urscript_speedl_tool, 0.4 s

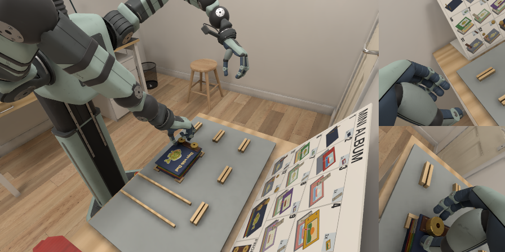R -64 481 520, -1 100 0, 85 1 53, 34, tips 12 16 104, 20 62 105, 5 62 105, -8 33 55. L 121 341 686, -23 91 -35, -83 0 56, 30, tips 13 -18 104, 18 -61 105, 3 -61 105, -11 -61 102. Base. Camera 534, -5 63 77, 100 8 0

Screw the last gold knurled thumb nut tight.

speedl(in_tool([-0.001, -0.001, -0.004, -0.01, 0.00, -1.36]), a=5) # right
rq_move(147) # right
set_thumb([0.000, 0.000, 0.000]) # right
set_index([0.000, 0.000, 0.000]) # right
set_middle([0.000, 0.000, 0.000]) # right
set_ring([0.000, 0.000, 0.000]) # right
speedl(in_tool([0.000, 0.000, 0.000, 0.00, 0.00, 0.00]), a=5) # left
rq_move(159) # left
set_thumb([0.000, 0.000, 0.000]) # left
set_index([0.000, 0.000, 0.000]) # left
set_middle([0.000, 0.000, 0.000]) # left
set_ring([0.000, 0.000, 0.000]) # left
set_base([0.000, 0.000, 0.000])
